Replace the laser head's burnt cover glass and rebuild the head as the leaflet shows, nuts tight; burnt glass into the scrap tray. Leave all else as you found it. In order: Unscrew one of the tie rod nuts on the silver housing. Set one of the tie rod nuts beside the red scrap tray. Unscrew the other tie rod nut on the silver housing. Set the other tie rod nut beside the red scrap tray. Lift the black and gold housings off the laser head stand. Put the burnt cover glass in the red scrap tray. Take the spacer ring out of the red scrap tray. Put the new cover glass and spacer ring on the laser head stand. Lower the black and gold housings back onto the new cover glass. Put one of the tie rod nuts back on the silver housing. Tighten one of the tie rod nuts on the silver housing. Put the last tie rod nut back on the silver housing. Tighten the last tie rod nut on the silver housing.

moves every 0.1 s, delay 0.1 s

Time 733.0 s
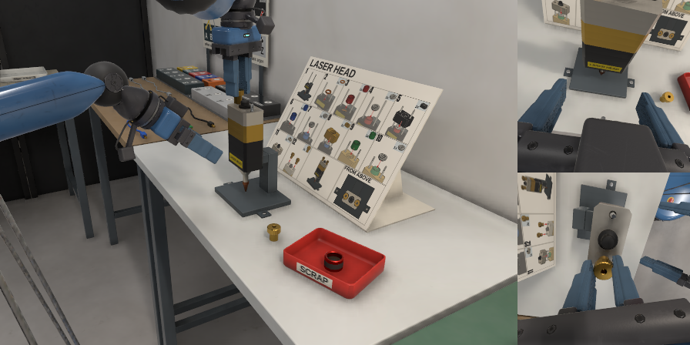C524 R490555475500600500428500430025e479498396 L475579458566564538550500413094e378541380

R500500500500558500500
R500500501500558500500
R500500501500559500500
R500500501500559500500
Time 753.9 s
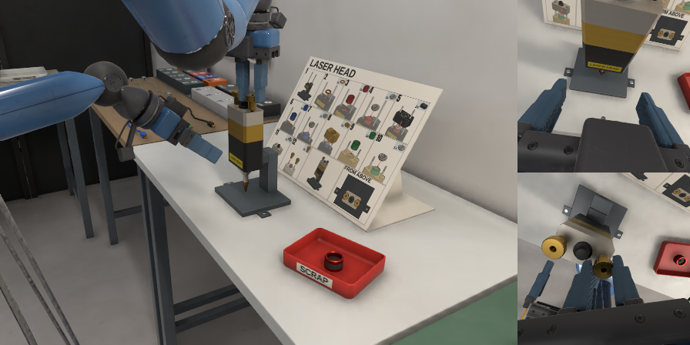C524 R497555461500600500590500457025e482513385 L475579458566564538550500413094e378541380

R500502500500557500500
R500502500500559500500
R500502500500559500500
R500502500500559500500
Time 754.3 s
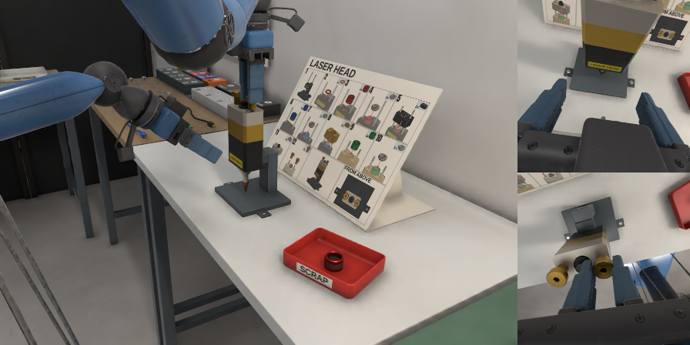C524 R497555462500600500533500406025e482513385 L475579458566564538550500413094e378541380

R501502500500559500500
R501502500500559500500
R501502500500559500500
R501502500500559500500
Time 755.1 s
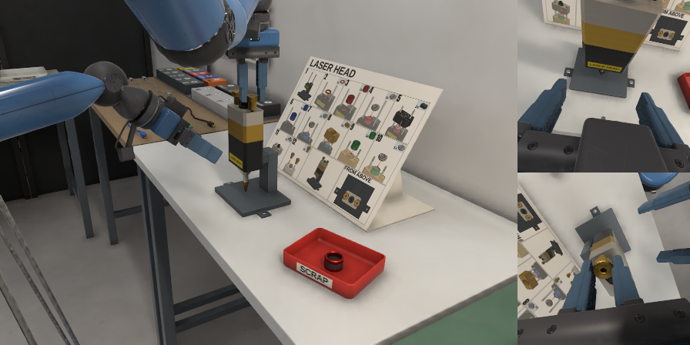C524 R497555463500600500401500489025e482513386 L475579458566564538550500413094e378541380

R501501499500559500500
R501502499500559500500
R500502499500558500500
R500502499500558500500
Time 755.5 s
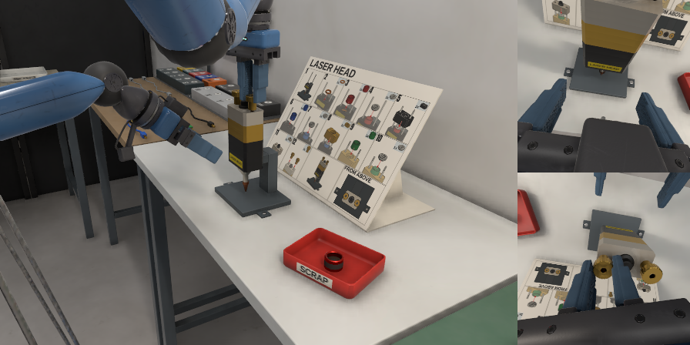C524 R498555462500600500430500572025e482513386 L475579458566564538550500413094e378541380

R500502499500558500500
R500502499500558500500
R500501499500559500500
R500501499500559500500
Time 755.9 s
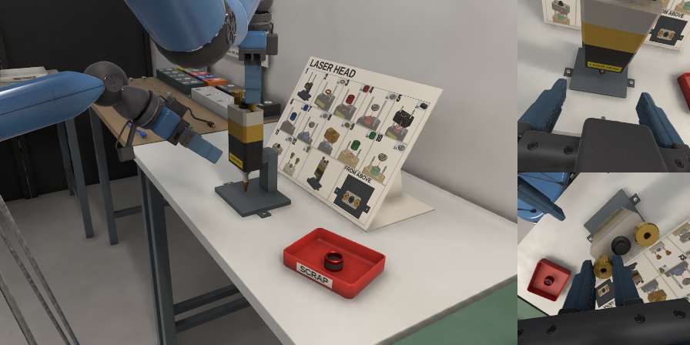C524 R498555462500600500512500599025e482513385 L475579458566564538550500413094e378541380

R500501499500558500500
R499501499500558500500
R499501500500558500500
R499501500500554500500
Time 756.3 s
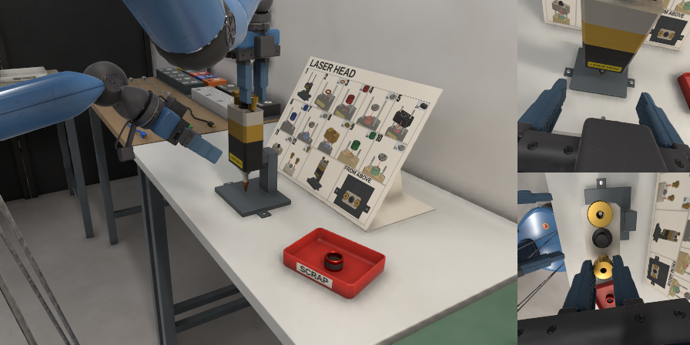C524 R498555462500600500585500552025e482513385 L475579458566564538550500413094e378541380

R500501500500533500500
R500501500500512500500
hold
hold
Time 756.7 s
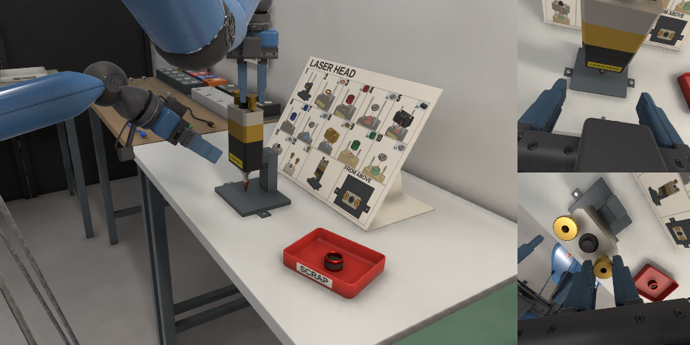C524 R497555461500600500600500502025e482514385 L475579458566564538550500413094e378541380

R500500500500500500500
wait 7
R500500500500500500515
R500500500500500500509
hold
hold
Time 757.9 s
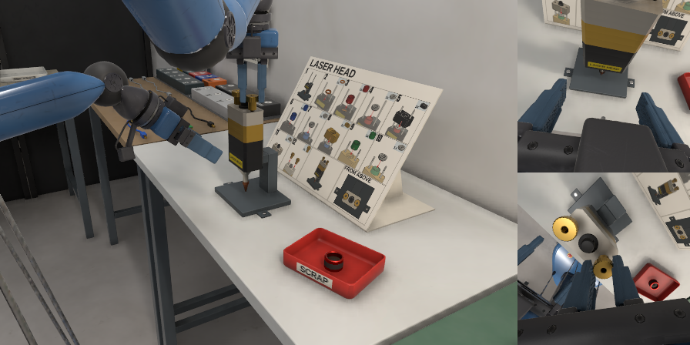C524 R497555461500600500600500501025e482514385 L475579458566564538550500413094e378541380

hold
hold
hold
R500500500500486500500
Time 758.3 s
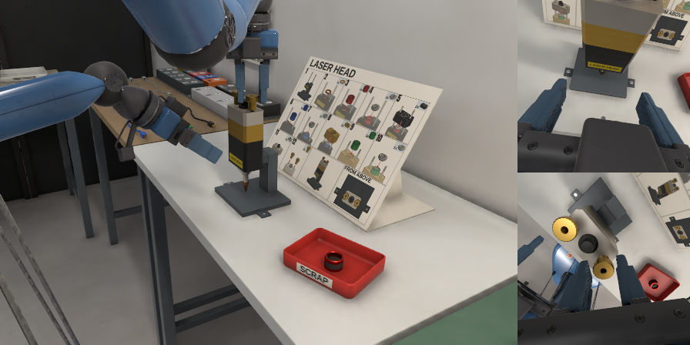C524 R497555462500600500600500501034e482514385 L475579458566564538550500413094e378541380

R500500500500464500500
R500500500500451500500
R500499500500446500500
R500499500500443500500
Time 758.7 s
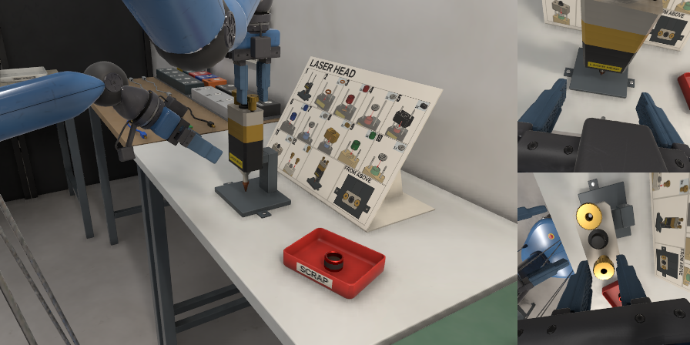C524 R498555462500600500584500555034e482514385 L475579458566564538550500413094e378541380

R500499500500442500500
R500499500500442500500
R500499500500442500500
R500499500500442500500
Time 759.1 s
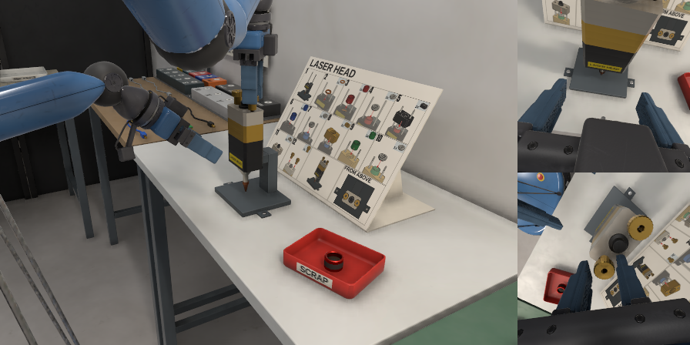C524 R498555462500600500510500600034e482513385 L475579458566564538550500413094e378541380

R500500500500441500500
R500500500499441500500
R500500500499442500500
R500500500500442500500
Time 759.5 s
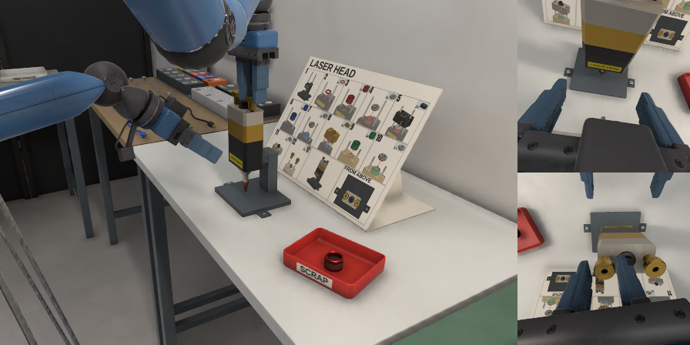C524 R498555462501600499428501569034e482513385 L475579458566564538550500413094e378541380

R500500500500442500500
R500500500500442500500
R500499500500442500500
R500500499500442500500
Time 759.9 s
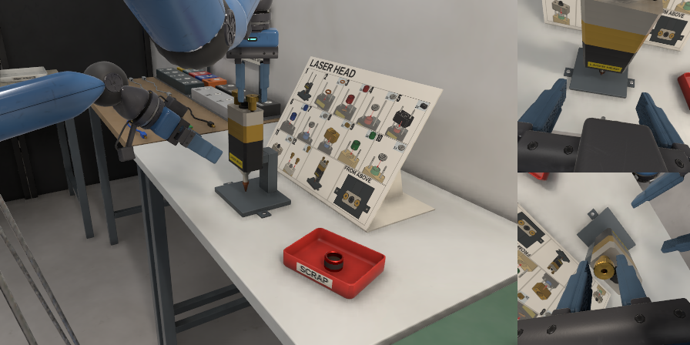C524 R497555462501600500401501486034e482513385 L475579458566564538550500413094e378541380

R500500499500442500500
R500500500500442500500
R500499500500442500500
R500499500500442500500
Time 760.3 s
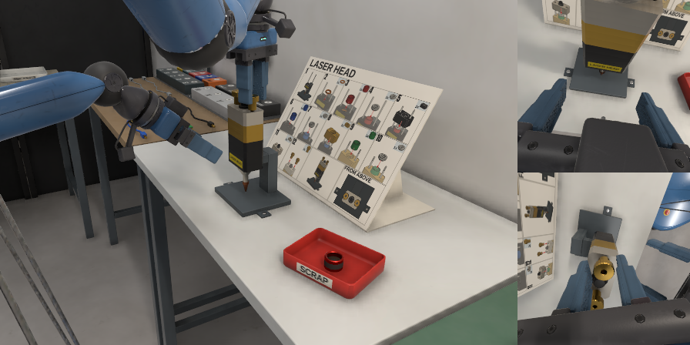C524 R497555462500600500449500414034e482513385 L475579458566564538550500413094e378541380

R500499500500442500500
R500500500500442500500
R500500500500442500500
R500500500500442500500
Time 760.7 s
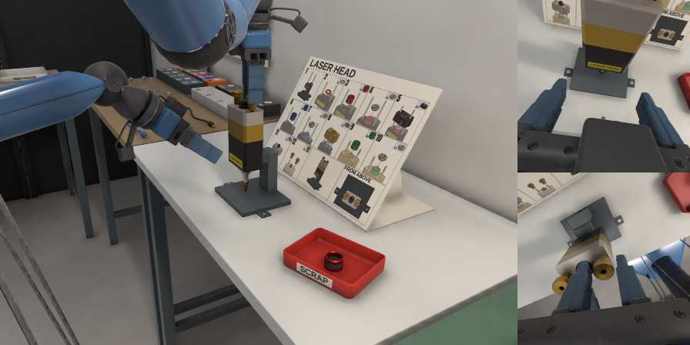C524 R497555462500600500535500406034e482513385 L475579458566564538550500413094e378541380

R500500500500441500500
R499500500501451500482
R499499500501474500500
hold
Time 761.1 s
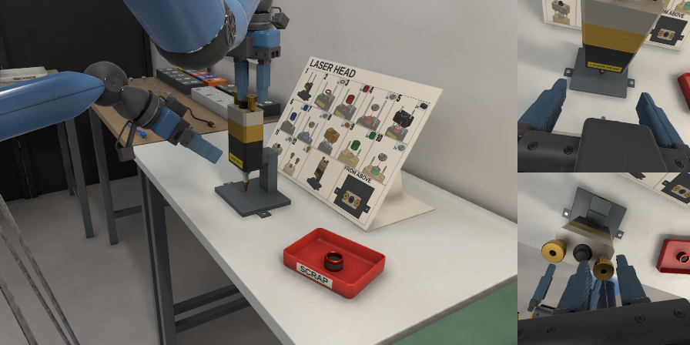C524 R497555462499600500590501457034e482513385 L475579458566564538550500413094e378541380

hold
hold
hold
R500500500500509500500
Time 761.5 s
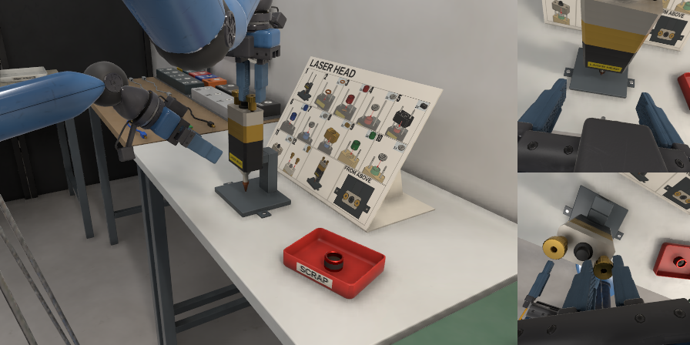C524 R497555462499600501591501459025e482513385 L475579458566564538550500413094e378541380

R500500500500532500500
R500500500500551500500
R501500499500557500500
R501500499500558500500
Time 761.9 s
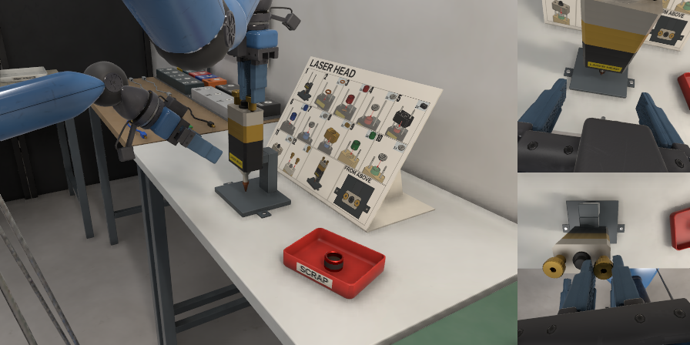C524 R497555462500600501556501417025e482513385 L475579458566564538550500413094e378541380

R500500500500559500500
R500500500500559500500
R500500500500558500500
R500500499500558500500
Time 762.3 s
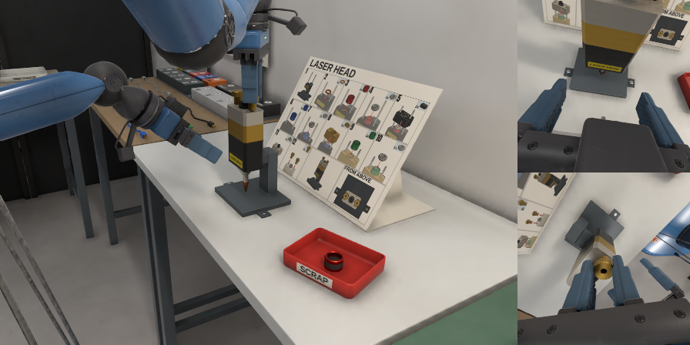C524 R497555462500600501470501405025e482513385 L475579458566564538550500413094e378541380

R500500499500558500500
R500500499500558500500
R500500499500558500500
R500500499500559500500
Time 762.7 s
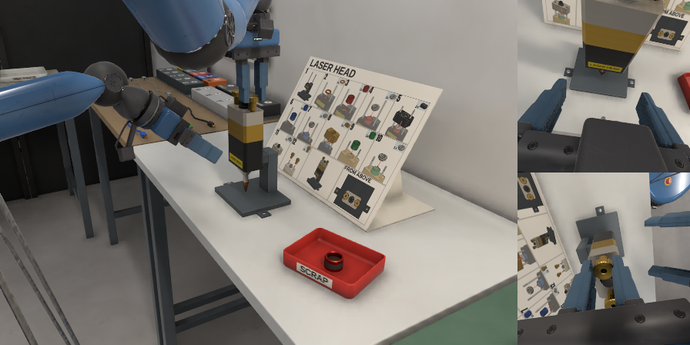C524 R497555462501600500407501464025e482513385 L475579458566564538550500413094e378541380

R500500499500559500500
R500500499500558500500
R500500499500558500500
R500500499500558500500
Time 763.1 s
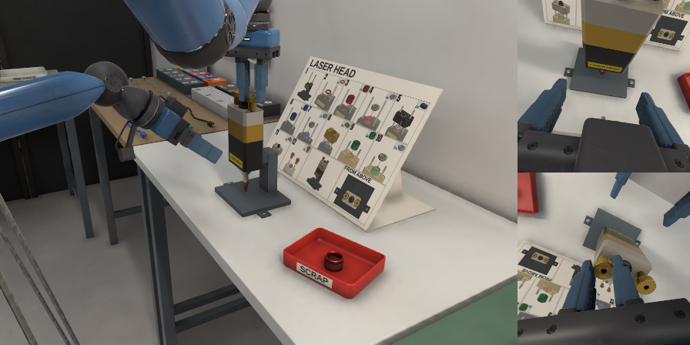C524 R497555462501600499414501550025e482513386 L475579458566564538550500413094e378541380

R500500499500558500500
R500501500500559500500
R500501500500559500500
R500501499500558500500
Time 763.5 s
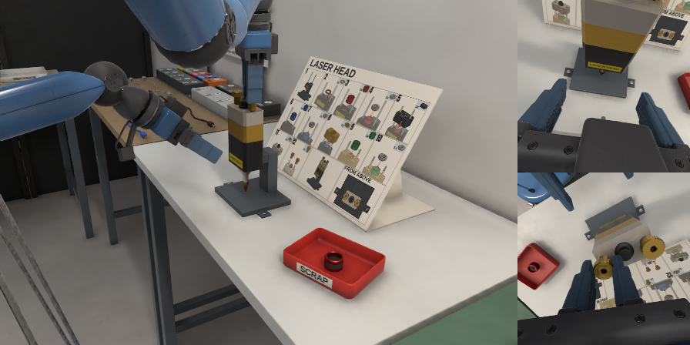C524 R497555462500600499486501599025e482513386 L475579458566564538550500413094e378541380

R500501499500558500500
R500500499500558500500
R500500499500558500500
R500500499500558500500
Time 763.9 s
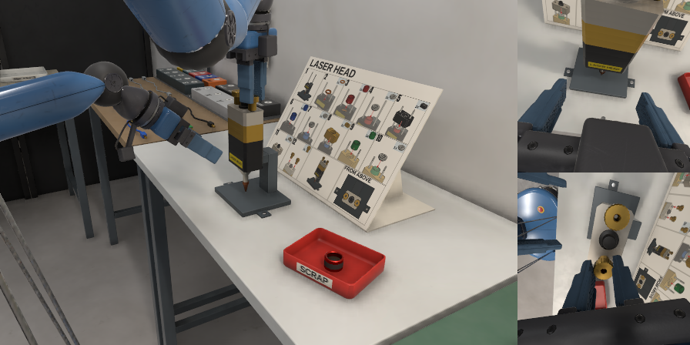C524 R497555462499600500569501573025e482513385 L475579458566564538550500413094e378541380

R500500499500558500500
R500500500500549500500
R500500500500526500500
hold
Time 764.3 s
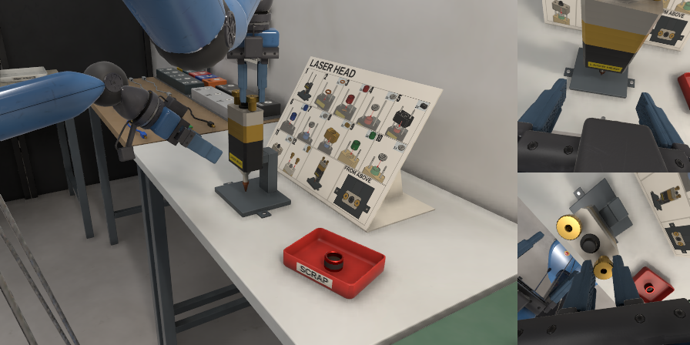C524 R497555462499600500600501505025e482513385 L475579458566564538550500413094e378541380

R500500499500501500500
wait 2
R500500499500500500515
R500500499500500500509
hold
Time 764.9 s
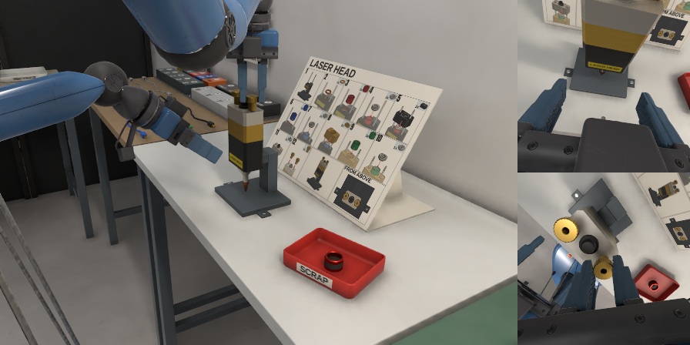C524 R497555462499600500600501502025e482514385 L475579458566564538550500413094e378541380

hold
hold
hold
R500500501500490500500
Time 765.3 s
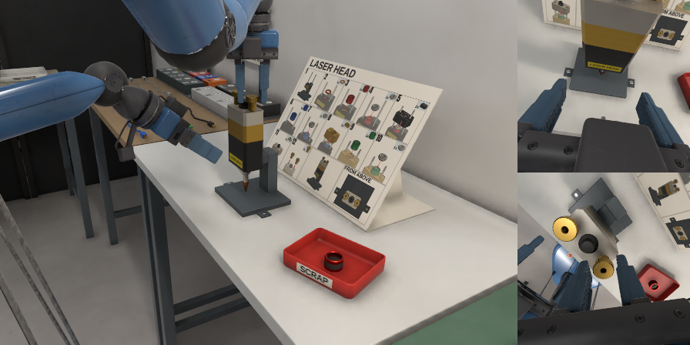C524 R497555462499600500600501502034e482514385 L475579458566564538550500413094e378541380

R500500501500467500500
R500499500500449500500
R500500500500443500500
R500500500500442500500
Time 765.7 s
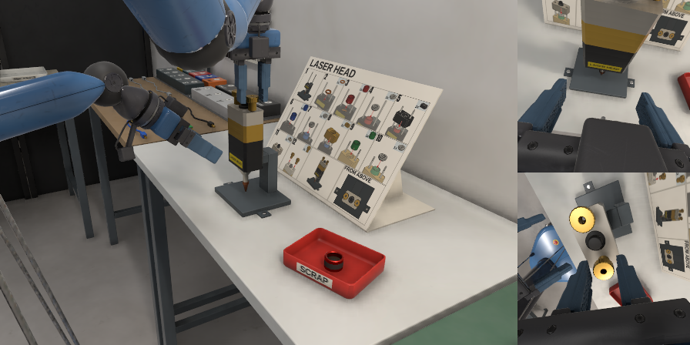C524 R497555462499600500589501545034e482513385 L475579458566564538550500413094e378541380

R500500499500442500500
R500500500500442500500
R500500500500442500500
R500500500500442500500
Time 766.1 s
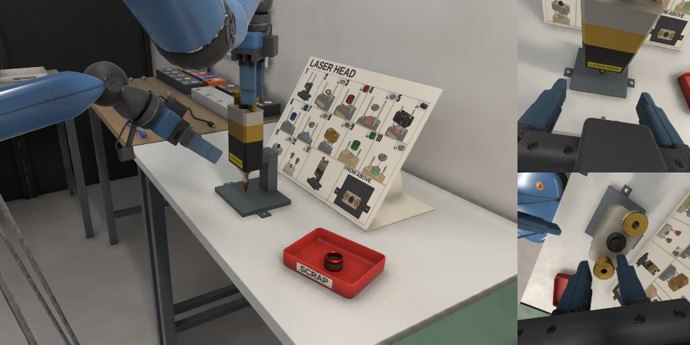C524 R498555462500600499521501598034e482513385 L475579458566564538550500413094e378541380

R500500500500442500500
R500500500500442500500
R500500500500441500500
R500500499500441500500
